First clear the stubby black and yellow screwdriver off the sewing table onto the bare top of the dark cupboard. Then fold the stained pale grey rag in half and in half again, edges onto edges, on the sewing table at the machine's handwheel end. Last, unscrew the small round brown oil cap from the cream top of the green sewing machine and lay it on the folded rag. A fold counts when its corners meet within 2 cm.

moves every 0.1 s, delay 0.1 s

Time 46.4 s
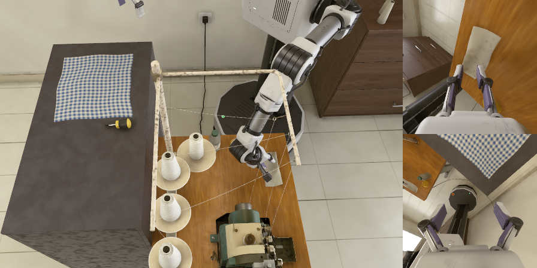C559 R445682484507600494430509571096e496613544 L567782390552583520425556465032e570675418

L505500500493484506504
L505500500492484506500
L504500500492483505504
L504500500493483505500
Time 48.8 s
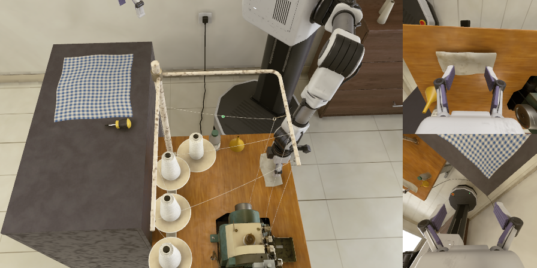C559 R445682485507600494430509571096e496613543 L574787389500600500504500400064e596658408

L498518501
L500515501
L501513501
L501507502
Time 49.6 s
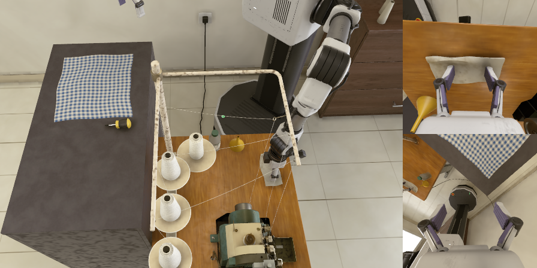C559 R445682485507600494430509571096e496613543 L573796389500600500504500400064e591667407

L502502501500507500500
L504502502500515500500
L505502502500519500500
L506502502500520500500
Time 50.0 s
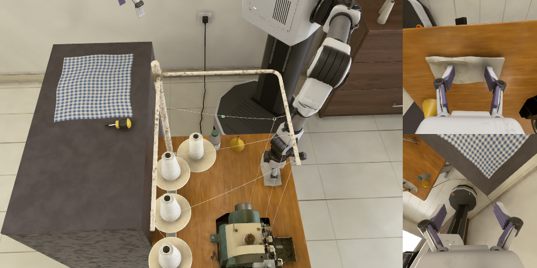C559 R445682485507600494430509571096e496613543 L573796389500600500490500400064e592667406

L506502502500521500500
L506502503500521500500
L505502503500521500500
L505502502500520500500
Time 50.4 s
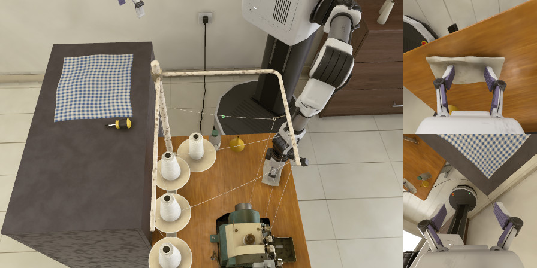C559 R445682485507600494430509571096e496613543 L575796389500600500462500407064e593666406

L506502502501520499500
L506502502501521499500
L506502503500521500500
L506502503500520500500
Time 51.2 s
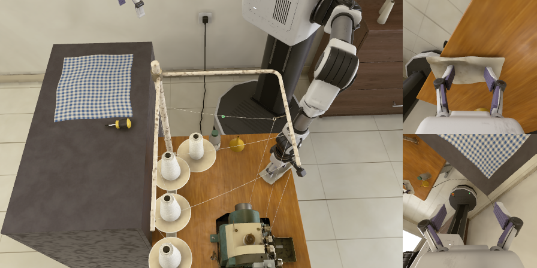C559 R445682485507600494430509571096e496613543 L578796390500600499418500443064e596666405

L506502503501521500500
L506502503501520499500
L506502503500520499500
L506502503500521500500
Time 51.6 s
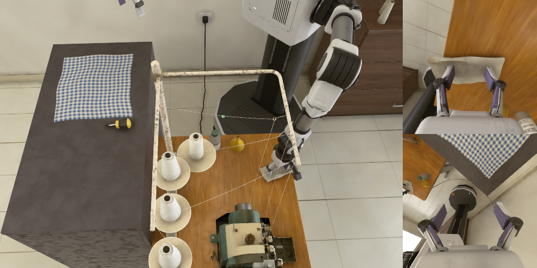C559 R445682485507600494430509571096e496613543 L579796390500600500405500468064e597666404

L506502503500520500500
L506502503500518499500
L505502502500512499500
hold
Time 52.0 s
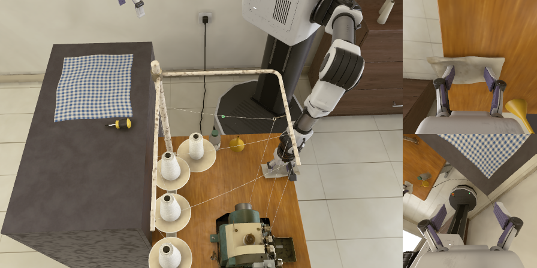C559 R445682485507600494430509571096e496613543 L581796390500600500400500494064e599666404

hold
hold
L504490503501500501497
L507479503501501504506
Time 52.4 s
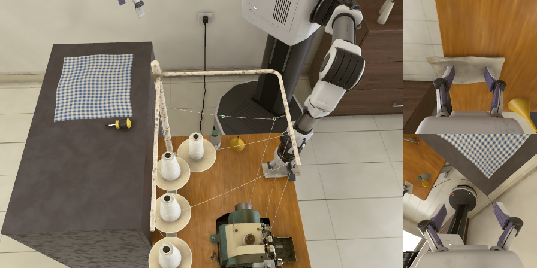C559 R445682485507600494430509571096e496613543 L581795390500600500400500496064e599666404

L512480501502501509500
L517488502504501514500
L520495502505501517500
L521496502504502518497
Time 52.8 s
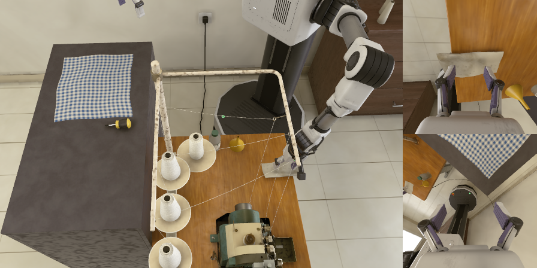C559 R445682485507600494430509571096e496613544 L586789390485599504401485497061e615661401

L520496502504502518500
L519496502504502517500
L517497502503502517500
L515499502502502518500
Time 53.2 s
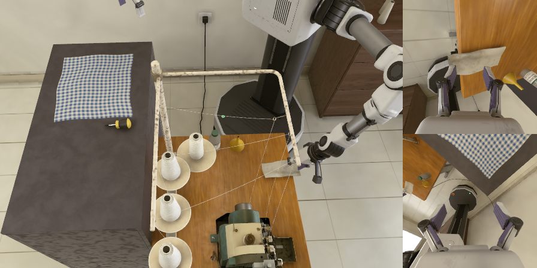C559 R445682484507600494430509571096e496613543 L594788390461591511408461498058e644667400

L512502502501501518500
L510504502500500518500
L508505502500500518500
L508505502499500519500
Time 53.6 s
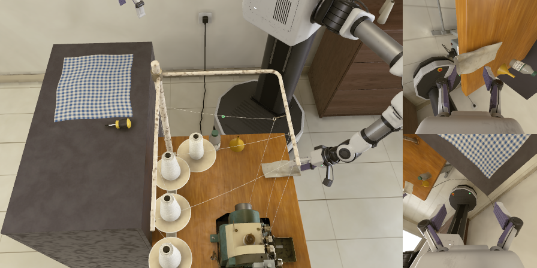C559 R445682484507600494430509571096e496613543 L599790391439578513421439497058e662676403

L507505501499500519500
L508505500499500518500
L507506500499500518500
L507505501498500516500
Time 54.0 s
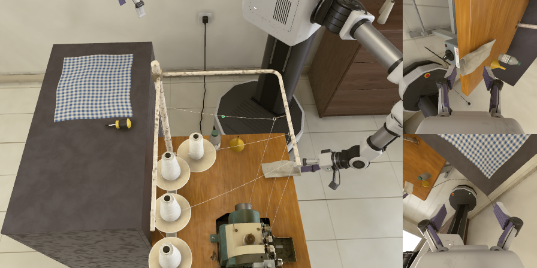C559 R445682484507600494430509571096e496613543 L602793390421560513440420498058e664685402

L504503501498500510500
hold
hold
hold
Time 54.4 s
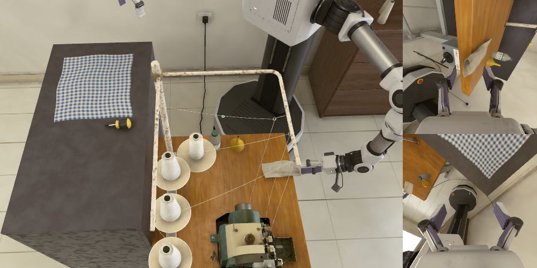C559 R445682484507600494430509571096e496613543 L603794390414550512450413499058e659691400

hold
L493505502500499500500
L486510502
L483512501500499500500
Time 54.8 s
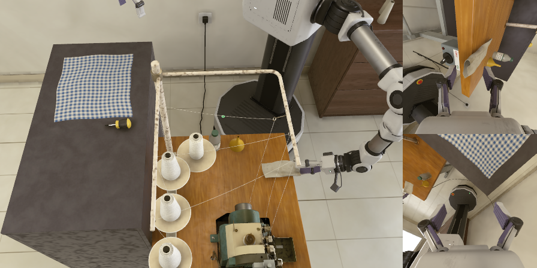C559 R445681484507600494430509571096e496613543 L601796391414550511450413499057e657691400

L484509501
L490504501
L498499501500500500476
L505493501
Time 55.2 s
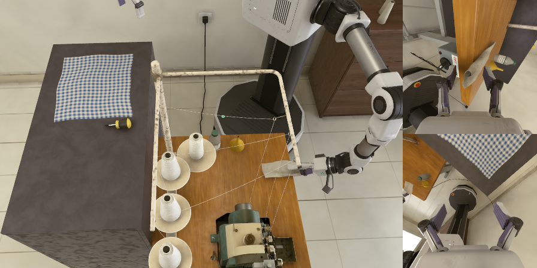C559 R445682484507600494430509571096e496613543 L596799390414550511450413498058e647695397

L507489502
L505491502
L502496501
hold
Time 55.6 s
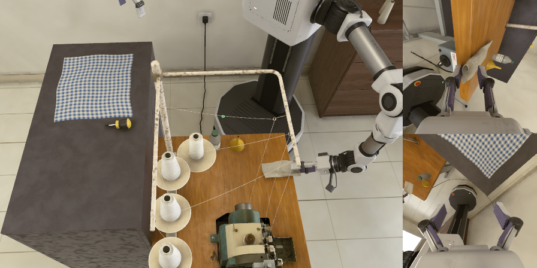C559 R445681484507600494430509571096e496613543 L598796391414550511450413498033e652692398

L500499501500500500466
hold
hold
hold
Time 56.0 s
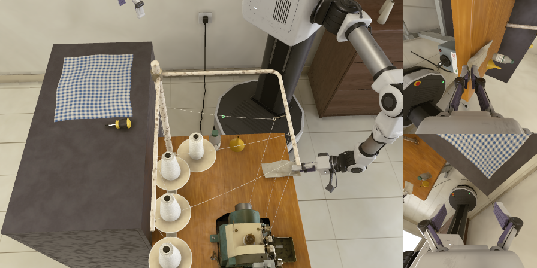C559 R445682484507600494430509571096e496613543 L598796391414549511450413498002e652692398

hold
hold
L499495501501500492500
L498490501501500484500
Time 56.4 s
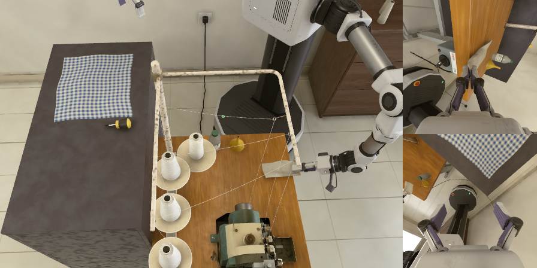C559 R445682484507600494430509571096e496613543 L598796391414550511450413498002e652692398

L497486502501500480500
L496484502501501480500
L495485501501501480500
L493487499500500480500
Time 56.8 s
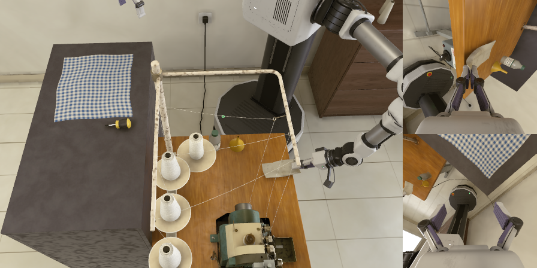C559 R445681485507600494430509571096e496613543 L597791391430571512428430497002e661681402

L492488499500500481500
L491488500501500481500
L491488500501500480500
L491488500501500480500
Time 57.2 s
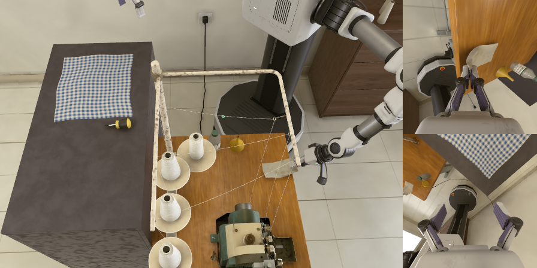C559 R445682484507600494430509571096e496613543 L593786390452587512412452497002e654671401

L491489500501500480500
L491491500501500480500
L490493501500500480500
L488495501500499480500
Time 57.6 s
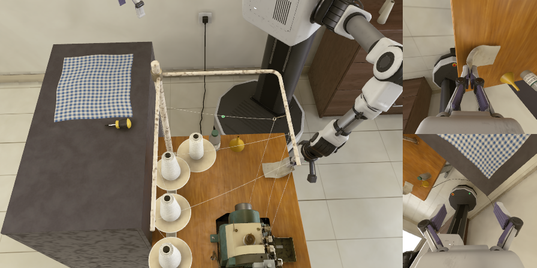C559 R445682484507600494430509571096e496613543 L589783390478597513402478497002e634661401

L488496500501499480500
L488497500501500481500
L488497500501500481500
L488497500501500481500
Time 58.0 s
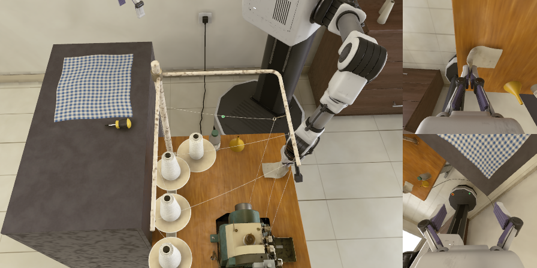C559 R445682484507600494430509571096e496613543 L584782389506599514400506496002e609657404

L487500500500500481500
L486504500500500481500
L486507500501500481500
L485507499501500481500
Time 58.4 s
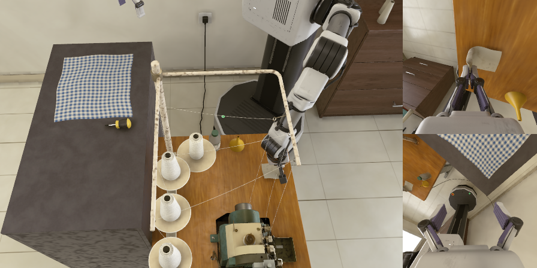C559 R445682485507600494430509571096e496613543 L578783389532593515406533496002e588661410

L486508499500501482500
L487509500500501484500
L491509500500500489500
L493509500500500492500
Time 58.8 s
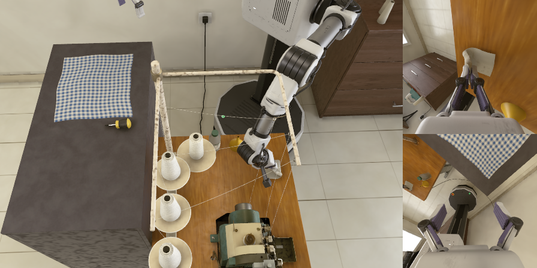C559 R445682485507600494430509571096e496613543 L572786388554583516417555497002e573675415

L495508500500500493500
L495508500500500493500
L495508500500500493500
L495508500500500494500
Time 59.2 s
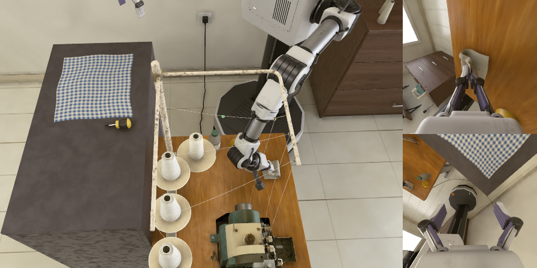C559 R445682485507600494430509571096e496613544 L569790388562577516423563497002e568685417

L497505501500500496500
hold
hold
hold
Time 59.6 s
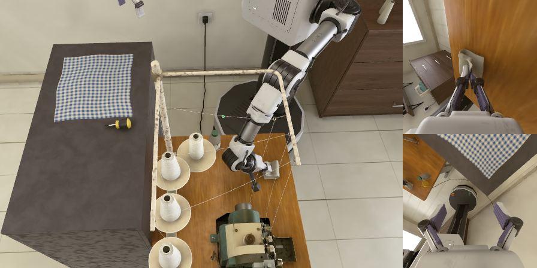C559 R445682484507600494430509571096e496613544 L568792388566573516426567497002e567692418

hold
L501498500500500500511
L501497500
L501497501
L500496501500500500503
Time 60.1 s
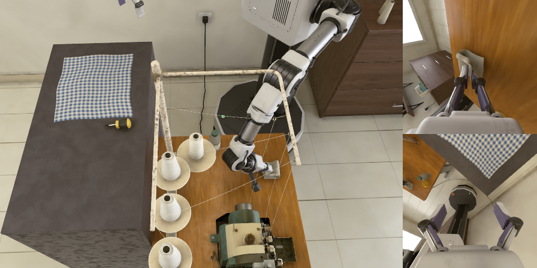C559 R445682485507600494430509571096e496613544 L568791388566573516426567497013e567692418

L494489499500500501500
L488482498500500503504
L489480498499500509500
L494482499499500515504
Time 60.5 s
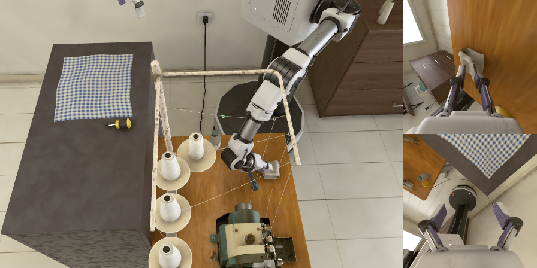C559 R445682484507600494430509571096e496613544 L565787387565575516425566497020e566689419

L498484500499500518500
L499486501500500517500
L500491501500500511500
hold
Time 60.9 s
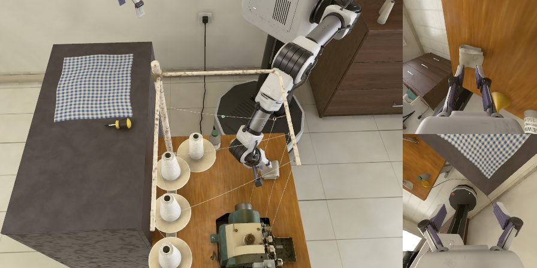C559 R445682485507600494430509571096e496613544 L563781387546587515412547497024e571672417

hold
hold
L492492491494500502500
L484484482488501505500
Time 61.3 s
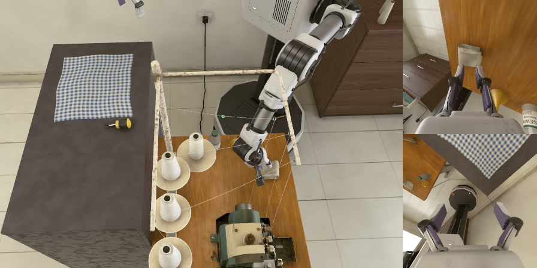C559 R445682484507600494430509571096e496613543 L563781387543589515410544497024e572671417

L478479476485502506500
L476478475484503507505
L474477473483503507500
L474477473483502508505
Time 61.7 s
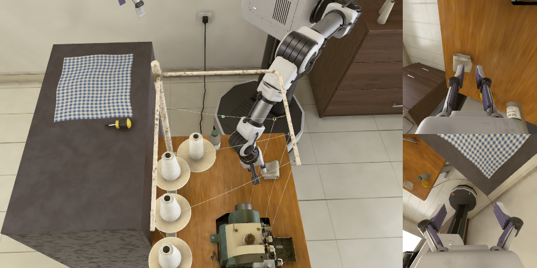C559 R445682485507600494430509571096e496613544 L555773378536593497407536491027e571665420

L475478472483502508500
L476477472483503508503
L476477471483503508500
L477477470483503508504
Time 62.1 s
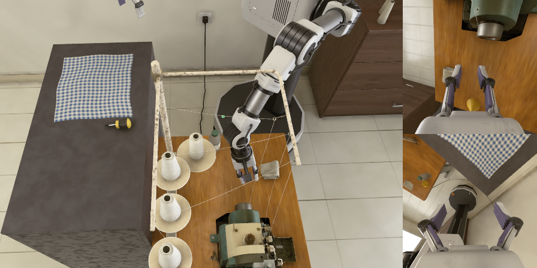C559 R445682485507600494430509571096e496613544 L544764366526593474404523487035e570660423

L478477469483503508500
L480478468483503507503
L482479465482504506500
L486481463481504504503
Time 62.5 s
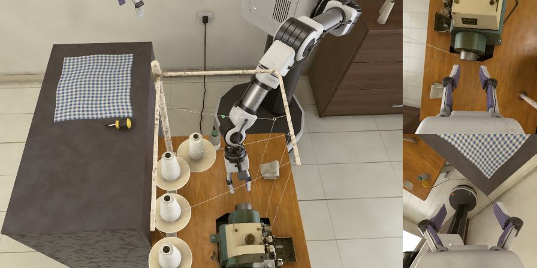C559 R445682485507600494430509571096e496613544 L535755353515587452401510487042e569658425

L496483460481503503500
L505485456482502502500
L517490455483501501500
L523495457485501501500
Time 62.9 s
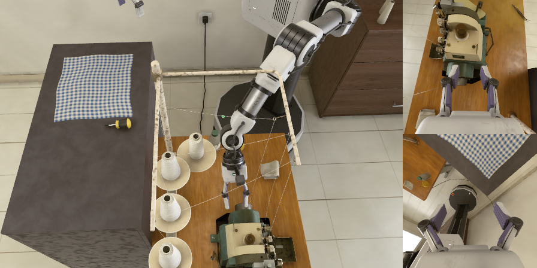C559 R445682485507600494430509571096e496613544 L531748336508573432401502490045e570662422

L521500462490501501500
L515503471494500500500
L508503485
L503500495
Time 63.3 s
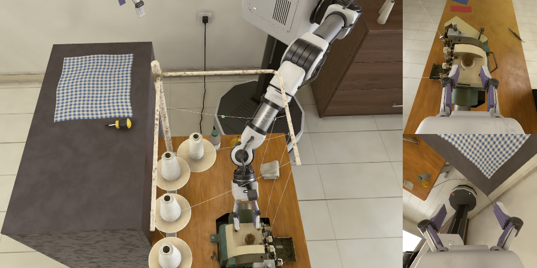C559 R445682484507600494430509571096e496613544 L538748320507563422400500491045e575669415

hold
L502499502
hold
hold
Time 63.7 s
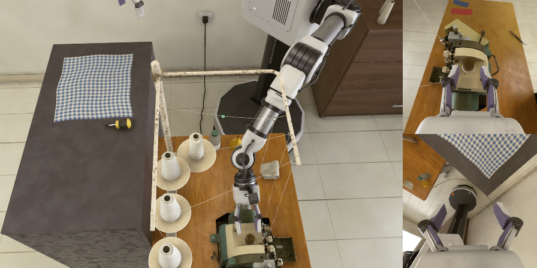C559 R445682485507600494430509571096e496613544 L539748319508562422400500491045e575671414

hold
L501499500500501500495
L503502494500507500500
L505506488500513500493
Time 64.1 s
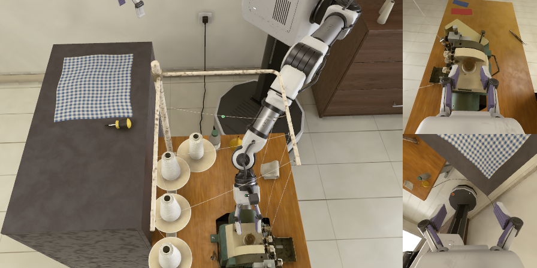C559 R445682484507600494430509571096e496613544 L539748318507562421400500492042e576671414

L506506487500516500500
L504503491500518501500
L503500497499518501500
L502499500499519501500
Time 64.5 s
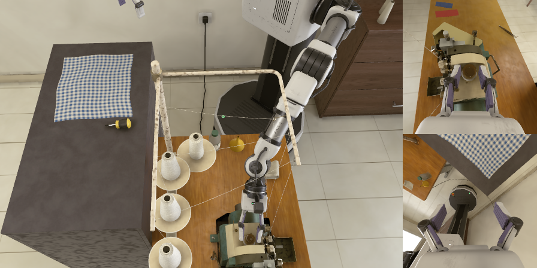C559 R445682484507600494430509571096e496613544 L540750313488562422401500515038e582671410

L502499502500518500500
L502500502501516500500
L502500503500510500500
L502500503
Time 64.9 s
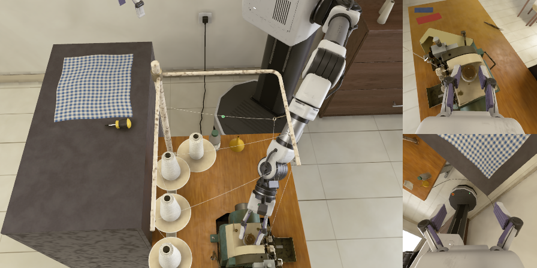C559 R445682485507600494430509571096e496613544 L541750313471562427407500537038e589669407

hold
hold
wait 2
L502499502
hold
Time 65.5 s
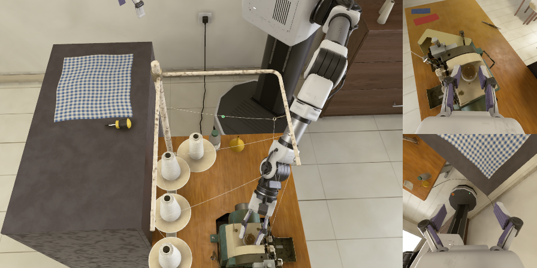C559 R445682484507600494430509571096e496613544 L541750313470561427408500539038e590668407

L502499503
L502500503
hold
hold
L501498502500493500461
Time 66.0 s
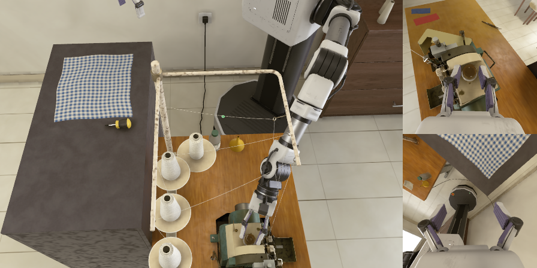C559 R445682484507600494430509571096e496613544 L541750313470561427408500539038e590668407

L500498502500485500500
L500499503500481500500
L500500503500480500500
L500500503500479500500
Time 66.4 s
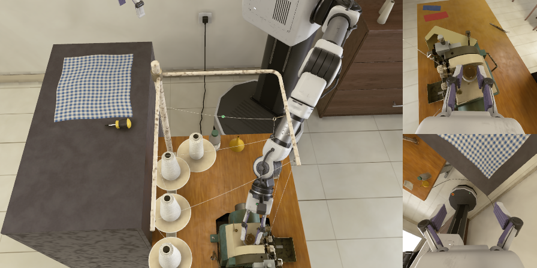C559 R445682484507600494430509571096e496613544 L541750313482561423403500523030e585670409

L500500503500478500500
L500500503500479500500
L500500503499479500500
L500500502499480500500
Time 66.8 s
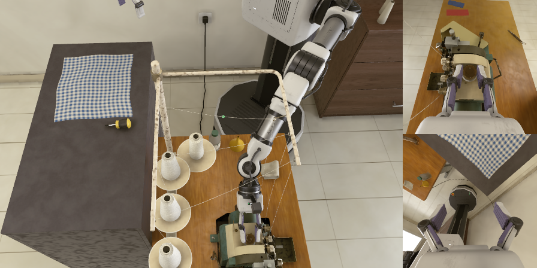C559 R445682484507600494430509571096e496612544 L540750313506562422400500493030e577676412

L500500502499481500500
L501500503500486500500
hold
L502500503499502500510
